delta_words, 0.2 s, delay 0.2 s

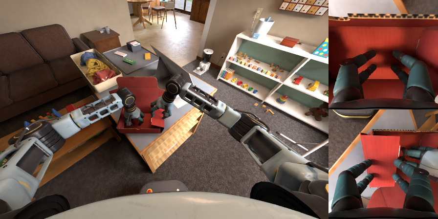R -32 500 353, -36 93 1, -93 -36 1, 45, tips 19 -31 131, 19 30 131, -19 30 131, -19 -30 131. L -174 579 349, 0 100 1, -100 0 0, 33, tips 19 27 130, 19 -23 130, -19 -24 130, -19 26 130. Base. Head -3 53. Camera 1416, 0 79 61, 100 0 0

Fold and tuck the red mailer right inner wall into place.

R left 4 down 15 away 2 tipright 15 open 2t500497500i500500499m500500500r500499501 L left 1 down 12 tipaway 0 open 4t500500501i500496501m500497501r500501500 B500500500
